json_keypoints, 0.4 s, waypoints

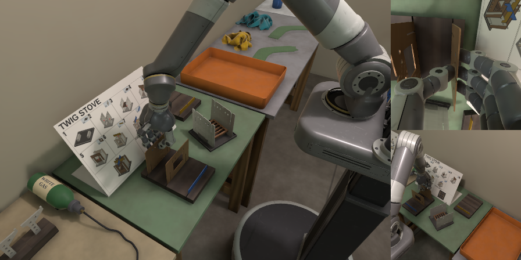R 578 256 128, 14 0 -99, 99 0 14, 0, tips 0 -12 175, 30 8 177, 0 8 178, -30 8 177. Base. Camera 118 760 810, 38 -63 -68, -86 -51 -1
{"arm": {"points": [560.9, 255.4, 246.7, 567.8, 255.7, 126.5, 587.6, 255.7, 129.3], "thumb": [0.0, -11.8, 174.6], "index": [30.3, 7.9, 177.2], "middle": [0.0, 7.7, 177.7], "ring": [-30.3, 7.6, 177.3]}, "base": [0.0, 0.0, 0.000]}

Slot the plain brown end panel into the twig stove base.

{"arm": {"points": [557.0, 231.8, 304.9, 563.9, 231.9, 184.7, 584.3, 231.2, 187.6], "thumb": [0.0, 7.6, 164.6], "index": [30.3, -2.5, 172.7], "middle": [0.0, -3.2, 172.8], "ring": [-30.3, -2.8, 172.8]}, "base": [0.1, 0.0, 0.000]}
